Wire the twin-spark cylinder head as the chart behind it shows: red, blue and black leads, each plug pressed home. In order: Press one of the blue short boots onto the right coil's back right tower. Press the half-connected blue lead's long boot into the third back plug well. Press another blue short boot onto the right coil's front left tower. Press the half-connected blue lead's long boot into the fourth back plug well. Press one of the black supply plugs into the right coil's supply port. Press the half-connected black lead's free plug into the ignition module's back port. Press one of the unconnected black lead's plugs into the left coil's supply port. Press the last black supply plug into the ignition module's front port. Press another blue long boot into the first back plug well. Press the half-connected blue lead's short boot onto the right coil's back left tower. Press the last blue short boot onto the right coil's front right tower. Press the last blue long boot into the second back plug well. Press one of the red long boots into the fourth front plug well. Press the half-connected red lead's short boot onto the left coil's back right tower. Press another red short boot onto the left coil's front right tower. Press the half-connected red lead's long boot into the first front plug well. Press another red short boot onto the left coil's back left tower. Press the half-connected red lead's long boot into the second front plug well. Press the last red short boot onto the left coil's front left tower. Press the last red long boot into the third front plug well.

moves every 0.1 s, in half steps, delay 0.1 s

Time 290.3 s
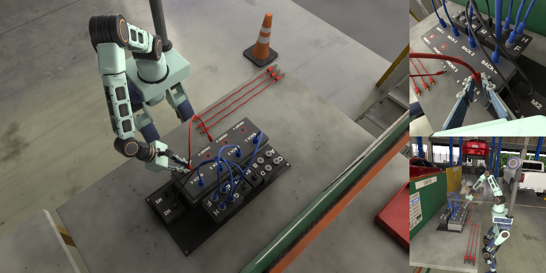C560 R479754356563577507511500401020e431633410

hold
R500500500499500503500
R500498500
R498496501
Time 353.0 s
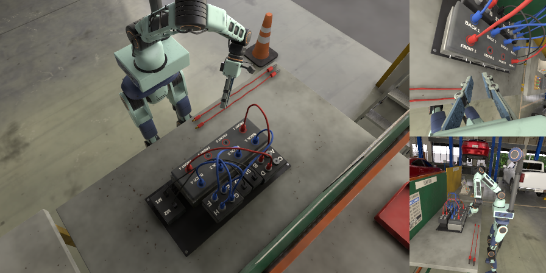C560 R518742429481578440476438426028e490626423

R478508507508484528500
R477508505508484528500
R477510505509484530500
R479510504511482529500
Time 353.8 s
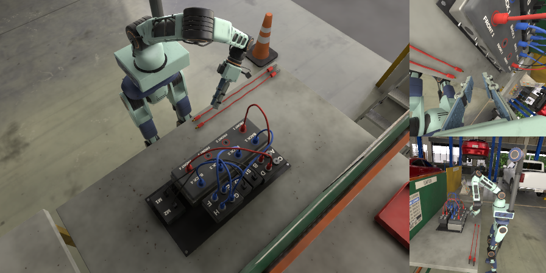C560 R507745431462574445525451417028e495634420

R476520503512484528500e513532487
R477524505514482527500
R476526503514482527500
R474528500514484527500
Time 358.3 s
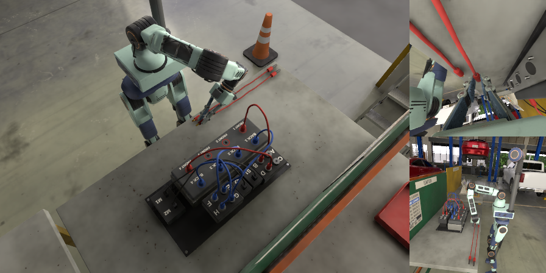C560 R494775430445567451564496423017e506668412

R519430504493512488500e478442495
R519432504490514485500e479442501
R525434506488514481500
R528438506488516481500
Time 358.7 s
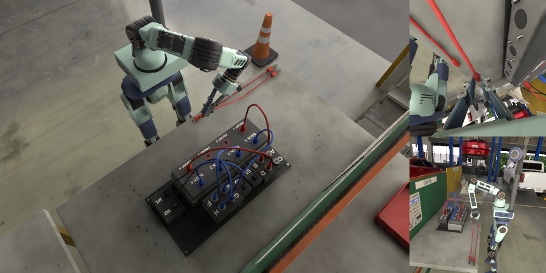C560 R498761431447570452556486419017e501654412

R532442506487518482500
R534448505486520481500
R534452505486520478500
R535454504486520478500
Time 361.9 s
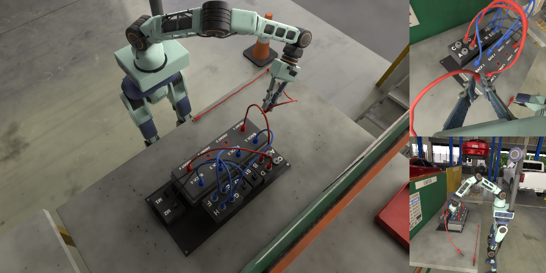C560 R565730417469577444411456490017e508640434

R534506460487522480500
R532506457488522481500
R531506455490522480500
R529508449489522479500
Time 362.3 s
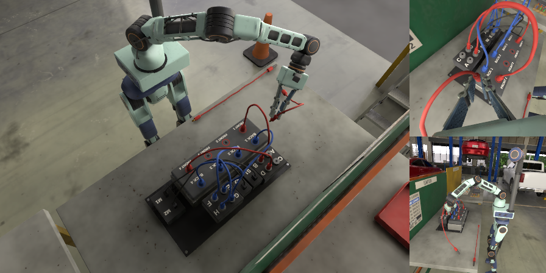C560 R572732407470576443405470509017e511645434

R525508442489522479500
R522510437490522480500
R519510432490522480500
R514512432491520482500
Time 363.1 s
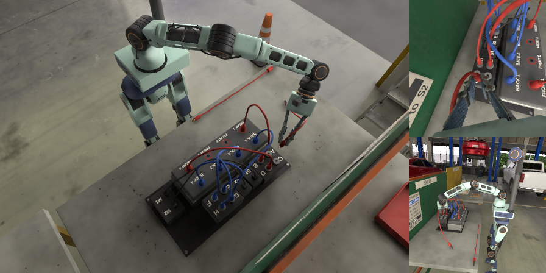C560 R579737381471576442408496540017e514657429

R488524462
R490524473499502498500
R492518484
R495514489
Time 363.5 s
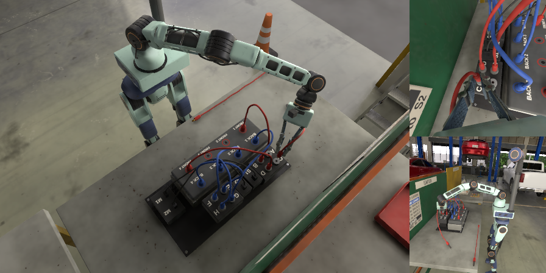C560 R577743372472576442410500543017e513660425

R497508495
hold
hold
hold
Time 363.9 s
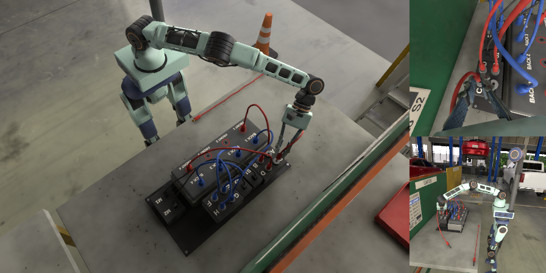C560 R577744371472576442410500543017e512660424

R500502500
R500506500
R501510502
R501512502499498498500
R500512500
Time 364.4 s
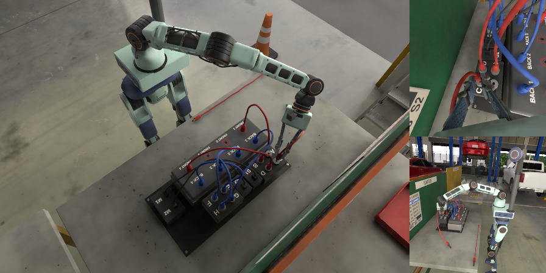C560 R577745371472576442410500543017e513661424

R498508501
R498508501
R500508500
R500508500
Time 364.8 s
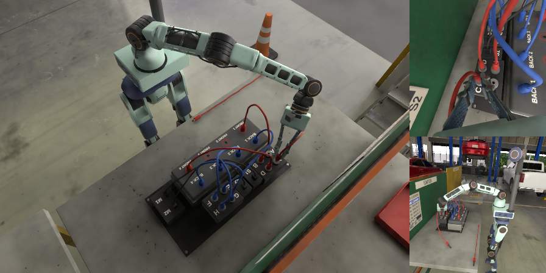C560 R577747371473576441409501542017e512661424

R500510500
R498510501
R498510501
R498514501
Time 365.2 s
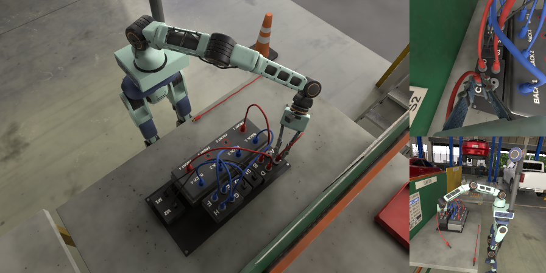C560 R577749371473576441409501542017e513662424

R500516500
R501514502501502502500
R499514503
R499518503
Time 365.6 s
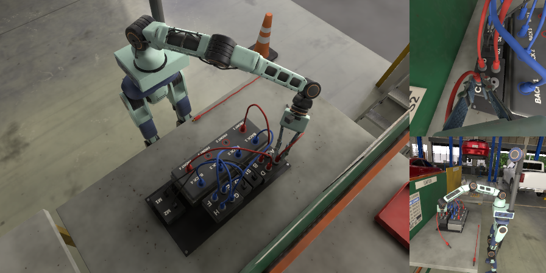C560 R577750371473576441410501543017e513664424

R499520503
R500524500
R500526500
R500528500
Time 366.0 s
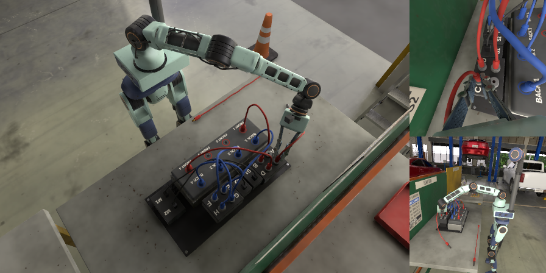C560 R577751371472575440410501543017e514665425

R500526500
R500530500
R500534500
R503504498500500500500
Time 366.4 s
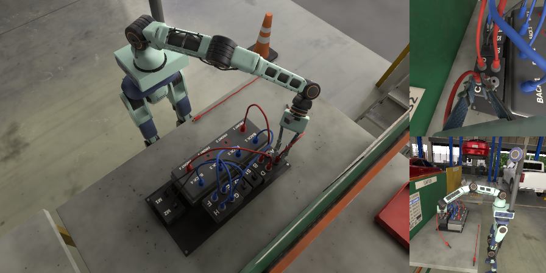C560 R577752371472575440410502543017e514666425

R502504499503498501500
hold
R502504499502500499500
hold
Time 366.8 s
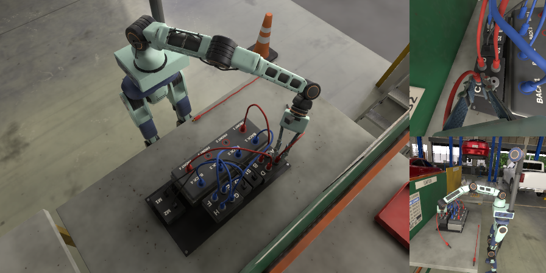C560 R577752371472575440410501543017e514665425

hold
R500502500502498499500
R500500500
R501498502
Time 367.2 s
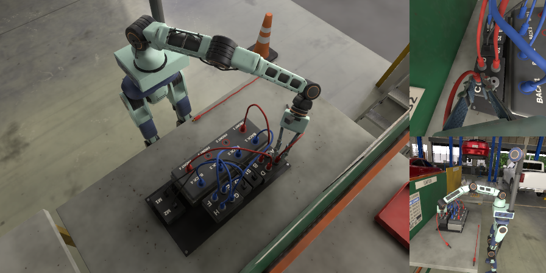C560 R577752371472575440410501543017e514665425

R501496502
hold
hold
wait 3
R501502502500500500514
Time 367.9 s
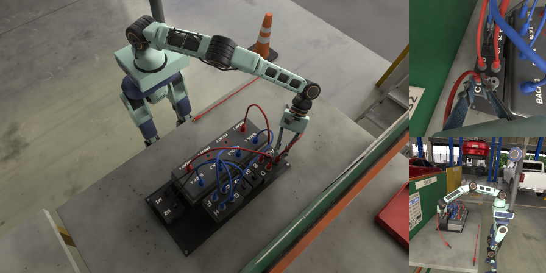C560 R577752371473576441409501543017e513664424

R501506502
hold
R500502500
R501492506
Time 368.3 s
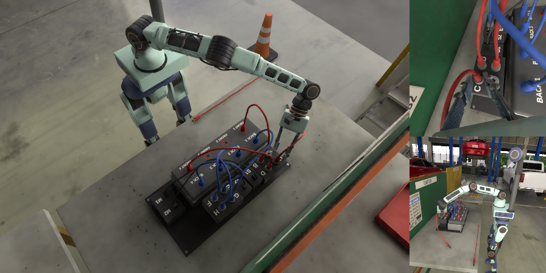C560 R577753371473576440409501542031e514665424

R505482516
R509472525502500499500
R511464533
R511454545506498499500
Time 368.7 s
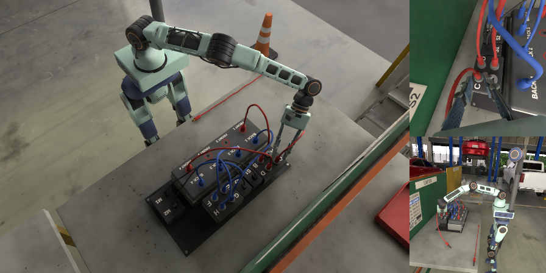C560 R578749374473576441409501542031e514662426

R512448554508494497500
R509446556511492495500
R508450561518492496500
R507454564525490494500
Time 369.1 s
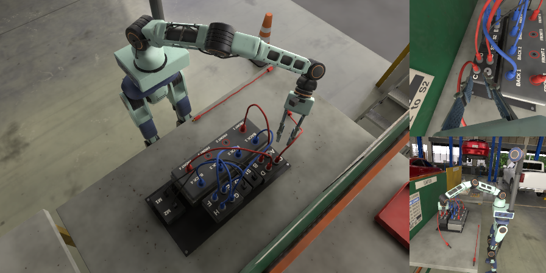C560 R581738385477580444408501539031e511653428

R508462566526488493500
R509470560527488495500
R511480559529488494500
R513492558529488494500
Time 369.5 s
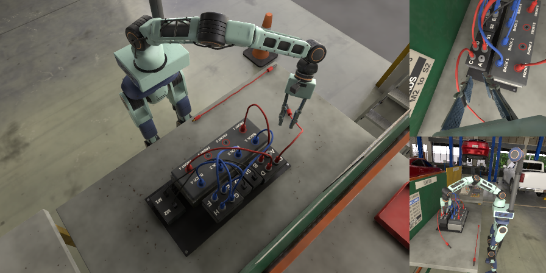C560 R583729400486590458405499530031e506643426

R513498558529486494500
R513504555528486496500
R515510554527486495500
R517518553529486494500
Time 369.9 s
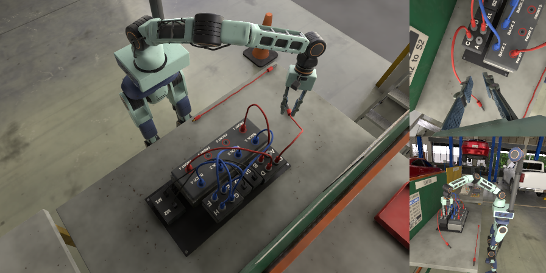C560 R585728413494597477402498520031e502642422

R517522550529484494500
R520528547526484493500
R521532548526486493500
R521536548528486492500
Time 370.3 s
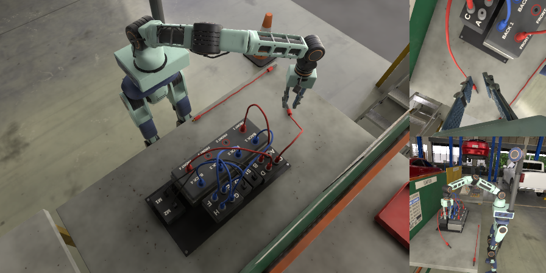C560 R589732425500600497400500508031e502646418

R522542547528484492500
R523548545525484491500
R526552542525486491500
R529556539525488491500
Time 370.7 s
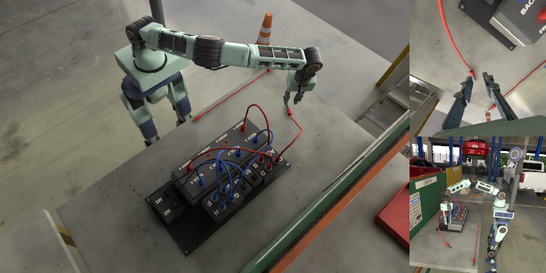C560 R593739434504599515400505498031e503656414

R529558536525488491500
R528562534524488492500
R525562529520490495500
R521558522514494496500
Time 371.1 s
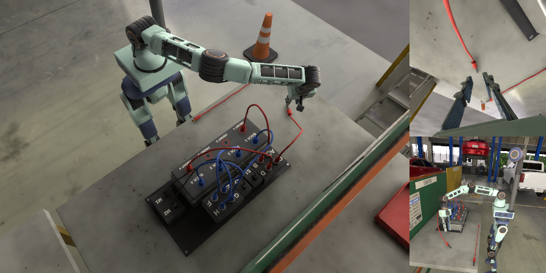C560 R600752443508593536401513489031e508672414

R516552514508496495500
R509540506505498497500
R504528502
hold
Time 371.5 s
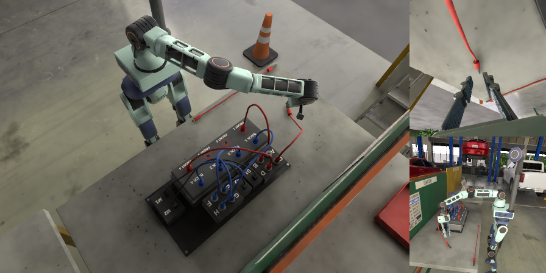C560 R603763447509590544402516487031e511683418

R502504499
hold
R500500500
hold
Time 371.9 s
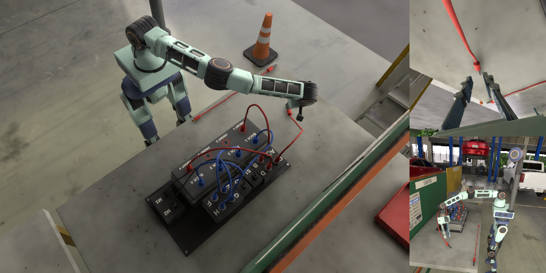C560 R604765447509590544402516487031e512684418

hold
R500508500
R504516502503502501500
R503526505506504501500
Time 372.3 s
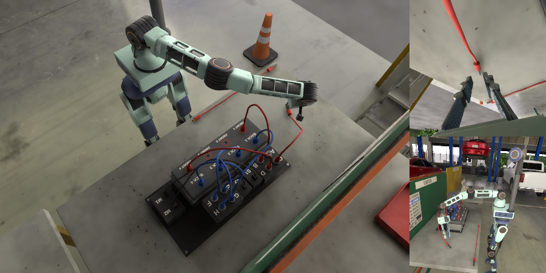C560 R604765447509590543402516487031e512684418

R503532508506504501500
R504534507
R504534507503502501500
R503534505503502501500
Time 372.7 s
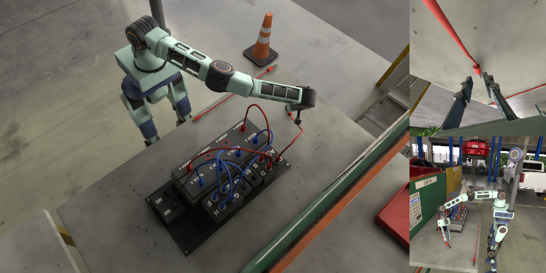C560 R605772448509588546402516490031e513690420

R502534503503502501500
R503530505
R502524503502502499500
R501516502
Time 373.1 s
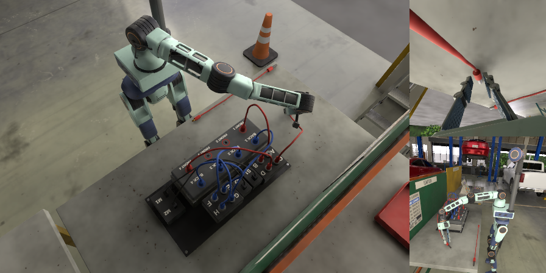C560 R605779449509587548402515491031e515696424

R500512500
hold
hold
hold
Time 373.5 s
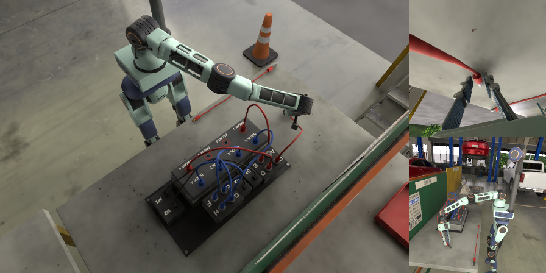C560 R605782450510587548402516492031e514697424

R502500499500500500479
hold
hold
hold
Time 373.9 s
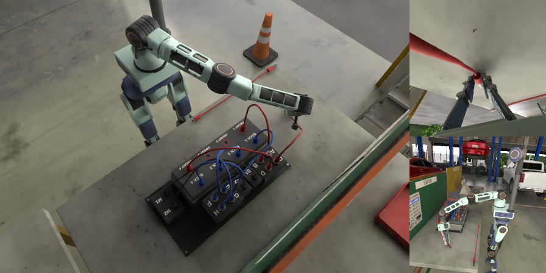C560 R606782449510587548402516492022e515698425

hold
hold
hold
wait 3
R498488501498500501500
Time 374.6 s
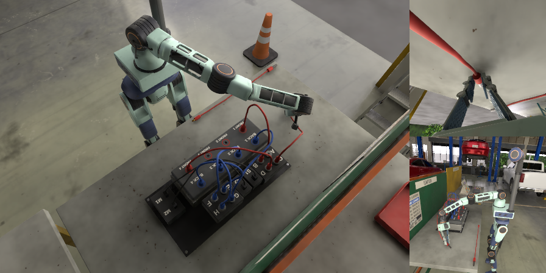C560 R606782449510587548402516492020e515698425

R497474499497498502500
R494458494495498503500
R492446491495498503500
R489430486492496503500
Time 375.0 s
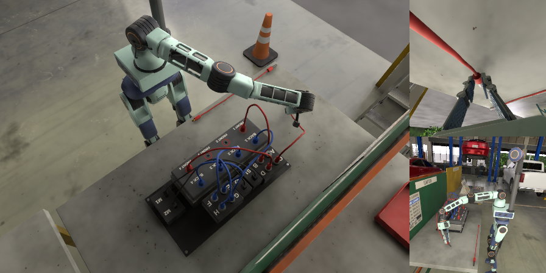C560 R605778449509588547401515491020e514693423

R485422483489496502500
R484418482487496501500e487424480
R482414478485496502500
R481416477484496501500
